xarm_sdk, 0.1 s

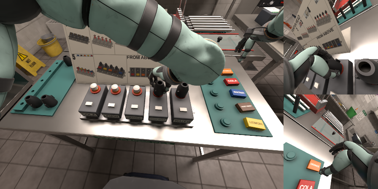R 678 -372 116, 0 0 -100, 96 -26 0, 59, tips 13 3 105, 18 75 105, 4 75 105. L 492 -29 93, 1 0 -100, -73 -68 -1, 32, tips 13 -14 105, 18 -58 105, 3 -59 105. Base. Head 5 37. Camera 227 5 403, 59 7 -81, 9 -100 -3
right.set_servo_cartesian([678.1, -371.5, 115.7, 179.9, 0.0, 74.6])
right.set_gripper_position(624)
right.move_thumb(12.7, 3.3, 104.8)
right.move_index(18.1, 75.1, 105.5)
right.move_middle(3.8, 75.0, 105.3)
left.set_servo_cartesian([491.7, -28.7, 93.2, -179.6, -0.5, -46.8])
left.set_gripper_position(341)
left.move_thumb(13.3, -13.8, 104.5)
left.move_index(17.9, -58.5, 105.1)
left.move_middle(3.1, -59.0, 105.4)
base.move(0.0, 0.0, 0.0)
head.move(5.2, 37.1)

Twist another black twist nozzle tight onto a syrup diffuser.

right.set_servo_cartesian([678.2, -371.2, 115.5, 179.9, 0.2, 74.6])
right.set_gripper_position(625)
right.move_thumb(12.8, 3.0, 104.7)
right.move_index(18.0, 75.3, 105.5)
right.move_middle(3.8, 74.9, 105.3)
left.set_servo_cartesian([491.8, -29.0, 91.8, -179.6, -0.5, -54.3])
left.set_gripper_position(183)
left.move_thumb(12.3, -25.8, 102.5)
left.move_index(18.0, -53.5, 104.1)
left.move_middle(3.2, -53.6, 103.7)
base.move(0.1, -0.2, 0.0)
